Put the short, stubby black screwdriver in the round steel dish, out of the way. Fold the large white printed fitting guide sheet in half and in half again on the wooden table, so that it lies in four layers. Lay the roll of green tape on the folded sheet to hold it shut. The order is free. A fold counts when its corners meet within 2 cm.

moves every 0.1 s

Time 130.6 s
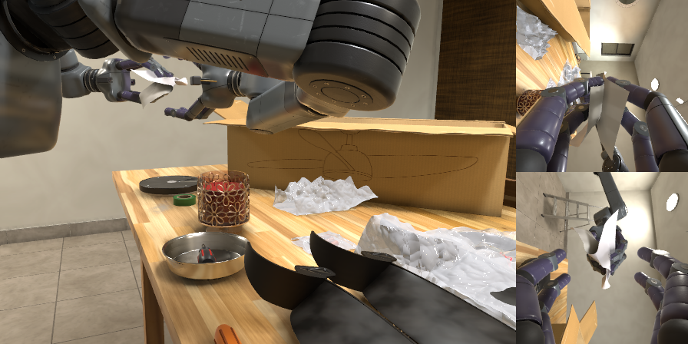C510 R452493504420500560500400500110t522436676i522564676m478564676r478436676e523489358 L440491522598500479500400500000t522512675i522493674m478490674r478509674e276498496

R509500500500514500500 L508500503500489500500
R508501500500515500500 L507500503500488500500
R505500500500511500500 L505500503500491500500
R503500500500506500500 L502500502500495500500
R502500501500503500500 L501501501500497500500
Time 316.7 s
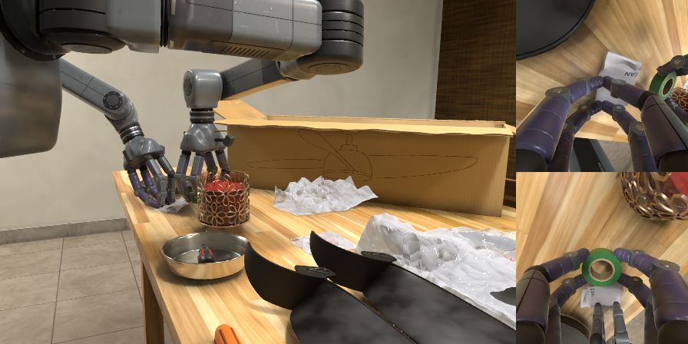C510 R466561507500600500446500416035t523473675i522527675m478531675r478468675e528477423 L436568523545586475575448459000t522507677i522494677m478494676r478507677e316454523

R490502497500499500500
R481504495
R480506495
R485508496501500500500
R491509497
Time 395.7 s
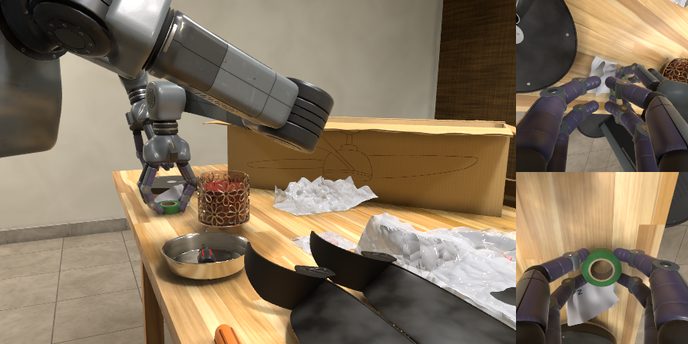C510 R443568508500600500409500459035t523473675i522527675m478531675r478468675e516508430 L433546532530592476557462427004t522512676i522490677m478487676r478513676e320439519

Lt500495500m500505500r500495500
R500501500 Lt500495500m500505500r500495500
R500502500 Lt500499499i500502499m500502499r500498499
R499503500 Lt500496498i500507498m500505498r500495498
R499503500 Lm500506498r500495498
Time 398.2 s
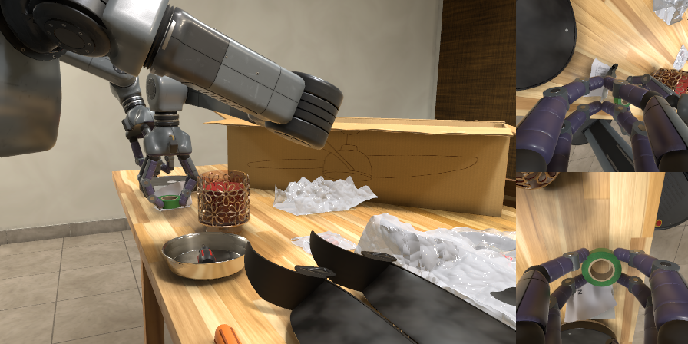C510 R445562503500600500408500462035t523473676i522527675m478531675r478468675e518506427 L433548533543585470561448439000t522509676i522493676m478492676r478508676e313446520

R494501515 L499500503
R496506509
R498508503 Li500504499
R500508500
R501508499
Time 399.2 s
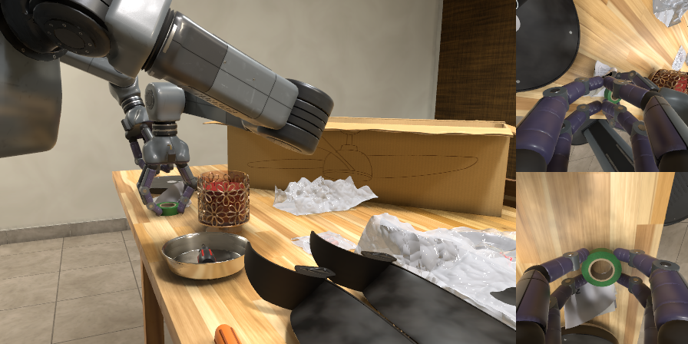C510 R443568507500600500408500462035t523473676i522527675m478531675r478468675e515509430 L433548533543585470561448440000t522509676i522493676m478492676r478508676e313446520

hold
hold
hold
L502503498497501497500
L503507495494501493500
L503509495493500492500
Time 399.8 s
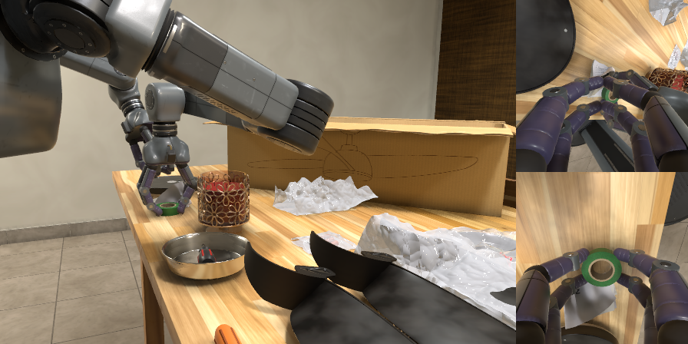C510 R443568507500600501408500462035t523473675i522527675m478531675r478468675e515509430 L434550532547581466557442442000t522509676i522493675m478492676r478508676e311450521

L502509495492500491500
L503509493492501491500
L504511493493501492500
L505514492495501494500
L506517491497500497500
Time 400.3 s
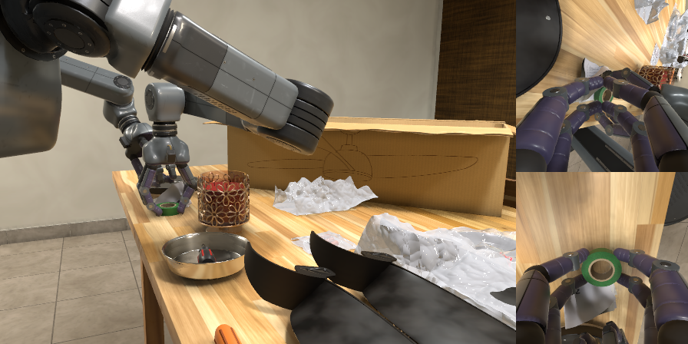C510 R443568507500600501408500462035t523473675i522527675m478531675r478468675e515509430 L437556528557569455547428449000t522509676i522493675m478492676r478508676e308463522

L506517492e508505503
L504516494501500501500e510499503
L502512496503500503500t500493497i500512495m500511495r500490495e508496502
L501509498504499505500t500487494i500519491m500518491r500482491
L501506500505499505500t500486494i500520490m500520490r500480490
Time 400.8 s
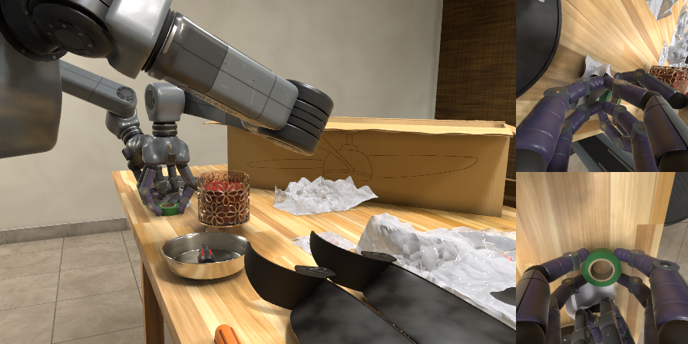C510 R443568507500600500408500462035t523473675i522527675m478531675r478468675e515509430 L438563525555572457550431448000t522509675i522495675m478493675r478507675e313462523

L500506499505500505500t500486493i500520490
L501505499504500505500
L501504499504499505500t500486493
L500504499504499505500i500521490
L500504499504500505500t500485493m500520490r500480490
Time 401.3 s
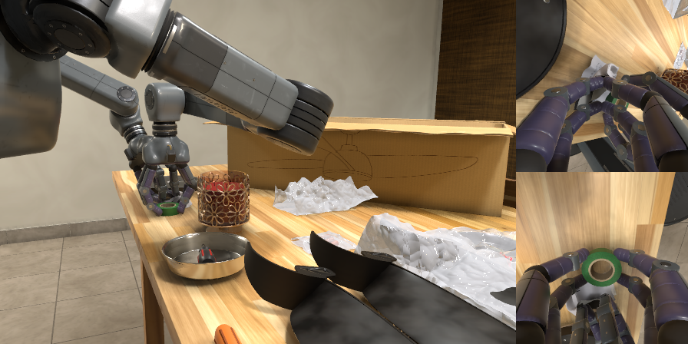C510 R443568507500600500408500462035t523473675i522527675m478531675r478468675e515509430 L438565525549579464556440443000t522508675i522495675m478493675r478507675e318456523

L500504499504500505500
L501504499504500505500
L501505499504500505500
L501505499503500504500
L500504499502500503500
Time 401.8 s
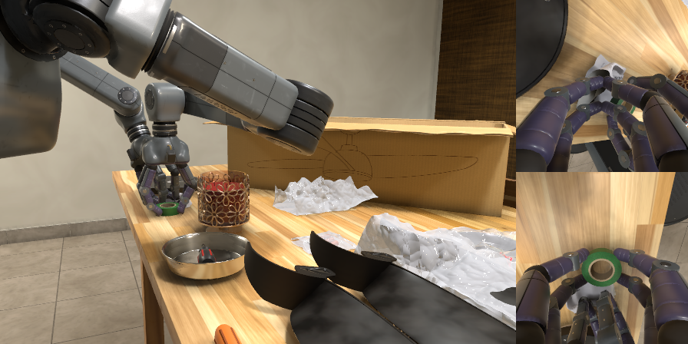C510 R443568507500600500408500462035t523473675i522527675m478531675r478468675e515509430 L438568526543585470561449439000t522508675i522495675m478493675r478507675e324450523

L500503499
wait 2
R501503500
R501504500 L500502500500500500500
L499502500
L499502501500499501500
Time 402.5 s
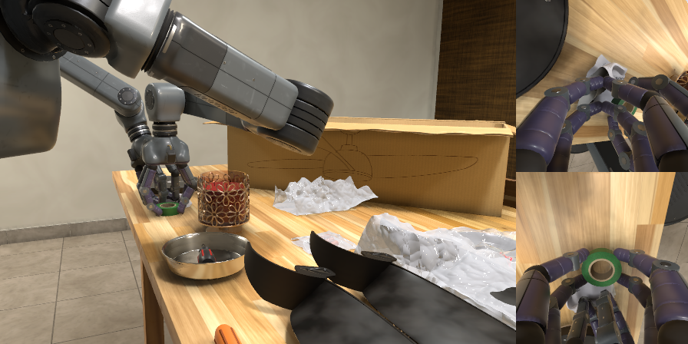C510 R443568507500600501408500462035t523473675i522527675m478531675r478468675e515509430 L438568526542586471561450439000t522508675i522495675m478494675r478507675e324449523

L498502503
L498502503501499501500
L497502504501499501500
L497502504501499502500t500485493
L497502505501499502500
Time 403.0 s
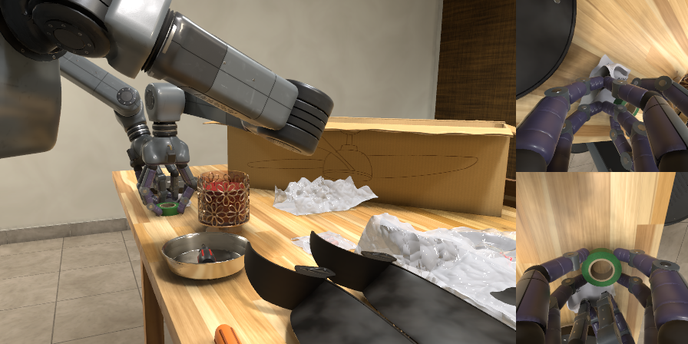C510 R443568507500600501408500462035t523473675i522527675m478531675r478468675e515509430 L437568527541587473564452439000t522508675i522495675m478494675r478507675e325448523

L497502505501499501500i500521489
L497502505501499501500e496502500
L497502505501499502500e496505501
L498502504501499501500e499504501
hold
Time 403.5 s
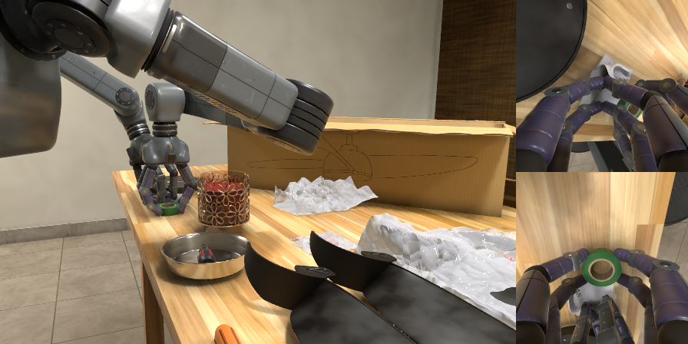C510 R443568507500600500408500462035t523473675i522527675m478531675r478468675e515509430 L436568529539589475565454440000t522508676i522495675m478494675r478507675e324448523

L500502501
hold
R501502500
R503496497
R508489495
R518484496500499500500
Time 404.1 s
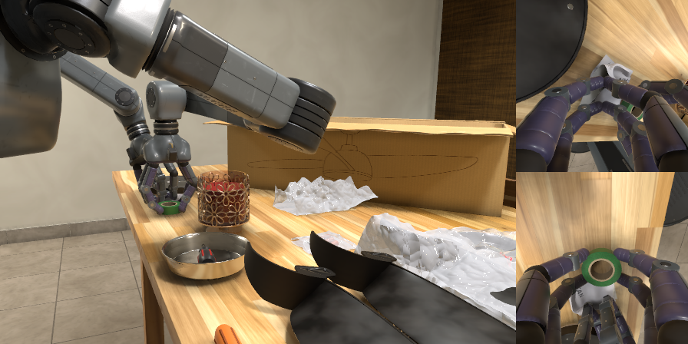C510 R444566506500600500408500462035t523473676i522527675m478531675r478468675e517508429 L436568529539589476566454440000t522508675i522495675m478494675r478507675e324448523

R529485497500498500500
R539487499500498500500
R546489501499498500500
R548495504499497500500
R549501508500497500500
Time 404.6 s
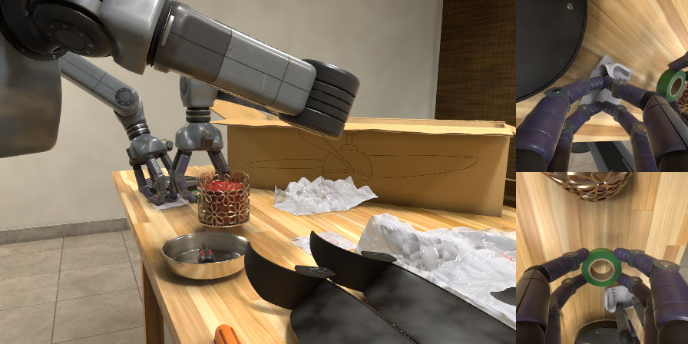C510 R466560506500600500409500458035t523473676i522527675m478531675r478468675e524501418 L436568529539589476566454440000t522508675i522495675m478494675r478507675e324448523

R549505509500498500500
R547506511500498499500
R542506510500498499500
R534507508
R521510505500499500500
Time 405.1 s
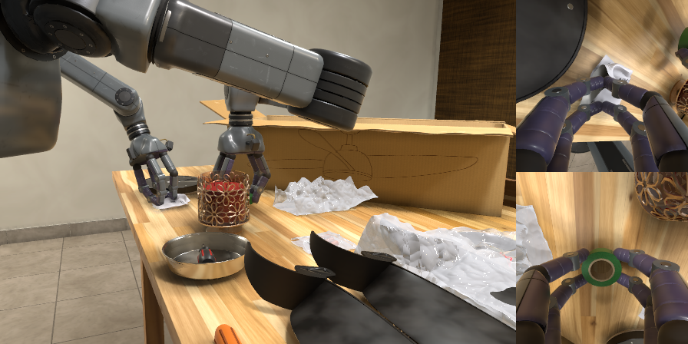C510 R490563512500600500411500455035t523473676i522527675m478531675r478468675e527498412 L436568529539589476566454440000t522508675i522495675m478494675r478507675e324448523

R509513502
R503513501
R500510501t499511496i500484495m500483495r500518495
Rt500504499i500494499m500494499r500506499
R500501500t500499500i500501500m500501500r500499500
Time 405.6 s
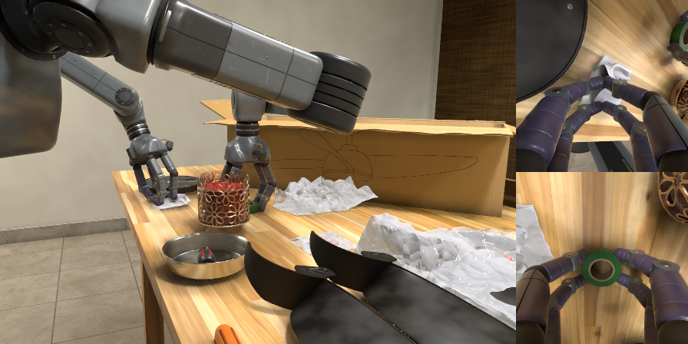C510 R493568512500600500411500454036t523472675i522527675m478531676r478468675e526499412 L436568529539589476566454440000t522508675i522495675m478494675r478507675e324448523

Rt500498500i500502500m500502500r500498500
Rt500497500i500503500m500503500r500497500
Rt500496500i500504500m500504500r500497500
Rt499488500i500512500m500510500r500490500
Rm500511500r500489500
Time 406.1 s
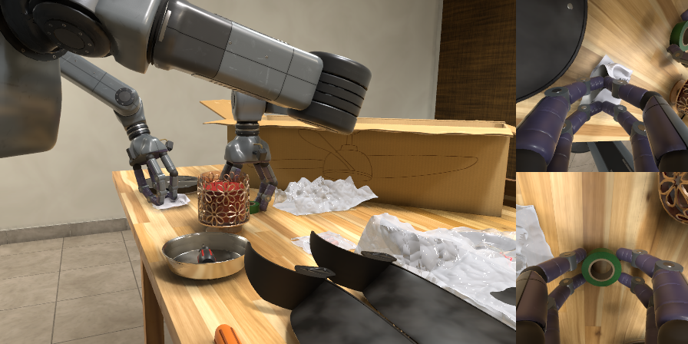C510 R493568512500600500411500454048t523466676i522533676m478536676r478463676e526499412 L436568529539589476566454440000t522508675i522495675m478494675r478507675e324448523

Rt499493500i500510500m500511500r500489500
Ri500506500m500507500r500493500
Rt500501500i500504500r500495500
Rr500498500
Rm500501500
Ri500500501m500499500r500501500
Ri500498500
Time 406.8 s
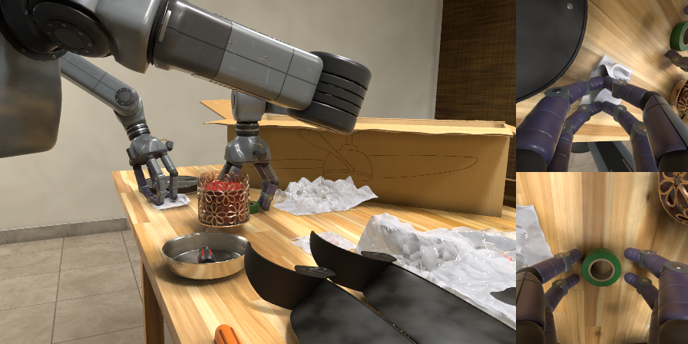C510 R493568512500600500411500454064t522460676i522543676m478546676r478452676e526499412 L436568529539589476566454440000t522508675i522495675m478494675r478507675e324448523

R500498500m500498500r500503500
R500488501i500497500m500495500r500505500
R498476500500501500500i500498500m500495500r500507500
R485474497500506500500i500499500
R470479494500512501500
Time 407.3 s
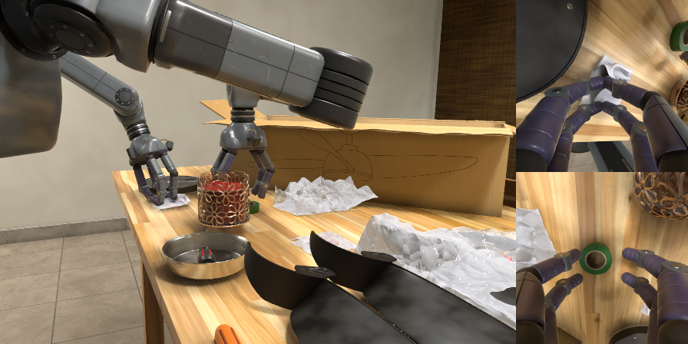C510 R488559511500600500408500460062t522460676i522540676m478542676r478459676e527497412 L436568529539589476566454440000t522508675i522495675m478494675r478507675e324448523

R460488492499515502500e498501508
R455496491499517502500
R454500491499518502500
R454500490500518502500
R456501489501518502500
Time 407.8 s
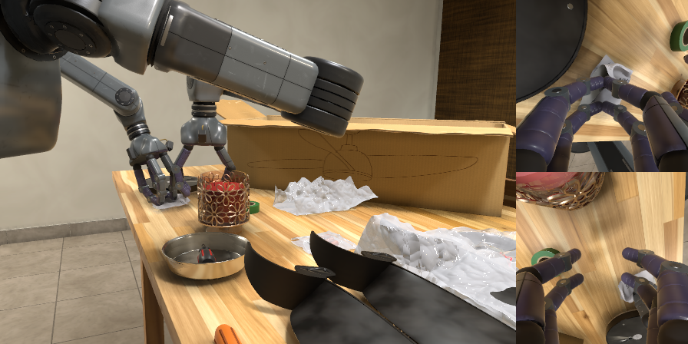C510 R463557506497600501400497493062t522460676i522540676m478541676r478459676e524500417 L436568529539589476566454440000t522508675i522495675m478494675r478507675e324448523

R458502488502518503500
R462503486504517502500
R465504485506517501500
R466505485507517502500
R467505485507516501500
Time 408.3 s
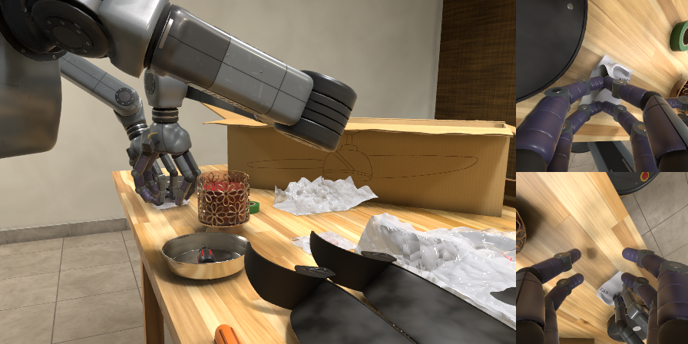C510 R443559498496599513404493526062t522460676i522540676m478541676r478459676e522506417 L436568529539589476566454440000t522508675i522495675m478494675r478507675e324448523

R468506488507516500500
R468507493508516499500
R468509500508515496500
R470510507508514494500e470531525
R473509511507512494500e458549515
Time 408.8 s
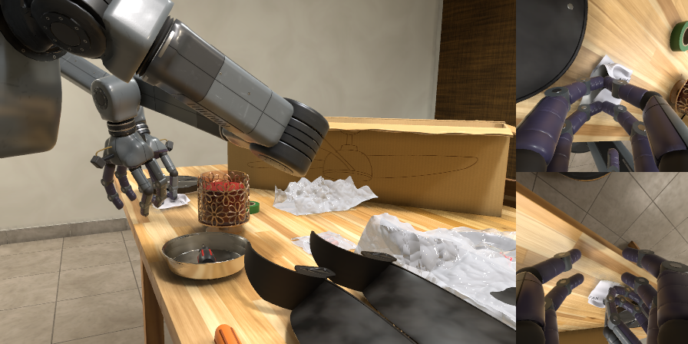C510 R426563498508596527414493551062t522460676i522540676m478541676r478459676e513517426 L436568529539589476566454440000t522508675i522495675m478494675r478507675e324448523

R477508510506511494500e450555504
R482507508505510494500e455544500
R486506507505508495500e464530500
R491504505503505497500e478518499
R497502502e491507499
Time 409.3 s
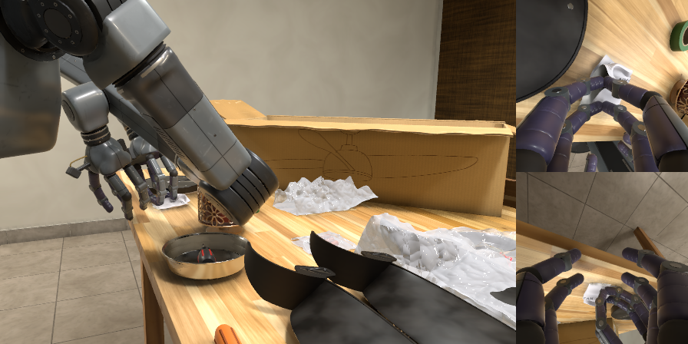C510 R418566502519593532422495562062t522460676i522540676m478541676r478459676e492537427 L436568529539589476565454440000t522508675i522495675m478494675r478507675e324448523

R501501501501500499500
hold
R500500500t500499500
L500499500
L501494500
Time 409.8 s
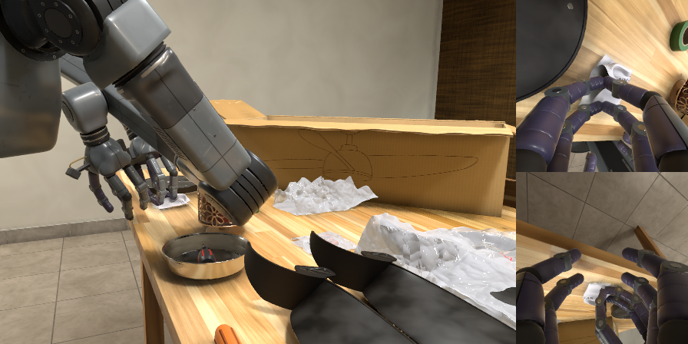C510 R418566502520593532422495562062t522460676i522540676m478541676r478459676e491538427 L436568529539589476566454440000t522508675i522495675m478494675r478507675e323448523

L502488500
L501484500
L499482501
L497482504500499501500r500480490
L496480508501498502500
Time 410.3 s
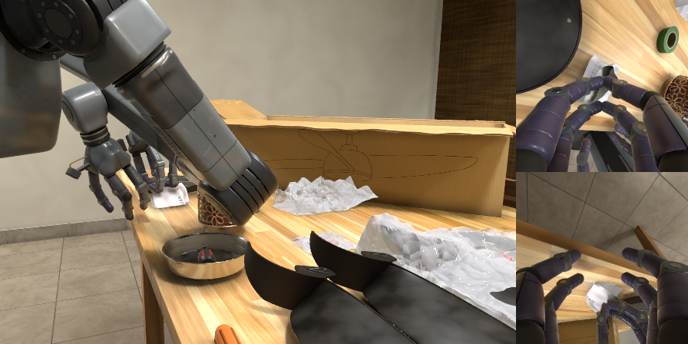C510 R418566502520593532422495562062t522460676i522540676m478541676r478459676e491538427 L436558530539589477567455440000t522508675i522495675m478494675r478507675e320445521

L493479511502497503500
L492480513503497503500
Rt499500501 L493484511502498503500e492496497
L496490507501498502500e493502499
Le497502500
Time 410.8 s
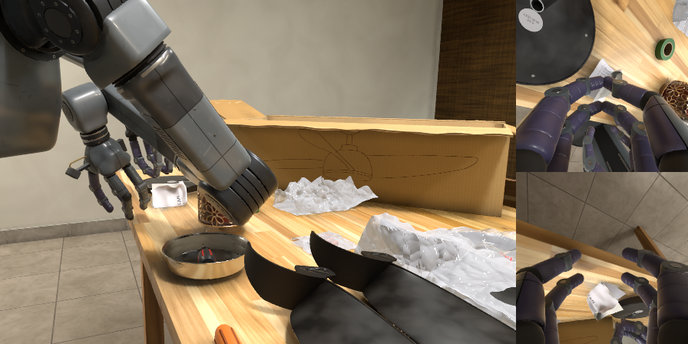C510 R418566502520593532422495562062t522460676i522540676m478541676r478459676e491537427 L432550535536591482571460442000t522508675i522495675m478494675r478507675e316441519

L500500500500500501500
L500500500t500488495i500516492m500514493r500485493
Rt501499500 Lt500495498i500506497m500505498r500494498
L493500505499498499500t500498499i500503499m500501499r500498499
L483501511497496497500i500502499
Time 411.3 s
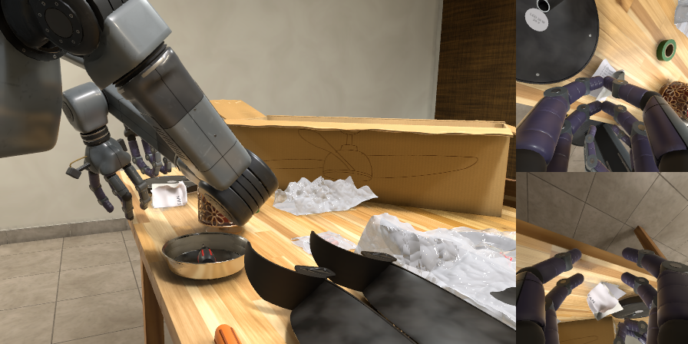C510 R418566502520593532422495562061t522460676i522540676m478541676r478459676e491537427 L430550537537591481572459444000t522509676i522494676m478492675r478508675e315441519

R502495500498499501500 L473501517495494496500t500498498e466518495
R504485501495498503500 L467501521495492495500e458526492
R508475505493498505500 L470501520495492495500r500498499
R511469508490498506500t500501499i500499500e504488517 L477501515496494497500
R516472515488499507500t500506499i500495500m500495500r500505500e509479524 L487500509498497499500
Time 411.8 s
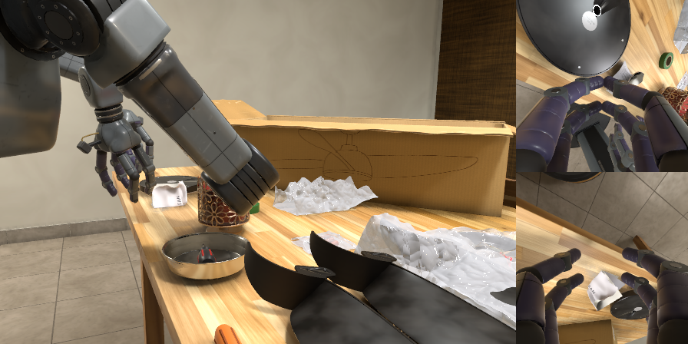C510 R422555504511597520420497560061t523460676i522540676m478541676r478459676e492534431 L416550546546586479575449457000t522510675i522494676m478492675r478508675e297451515

R520479526488501507500t500505500e510476526 L496501503499499500500
R521486532489503507500t500504500i500495500e506479523 Lt500498499
R518491531490504506500t500501500i500498500e501483519
R515494525492503504500t500505499i500492499m500492499r500508499e499487515 Lr500497499
R511496519495502503500t499500500i500499500m500499500r500501500e499491511
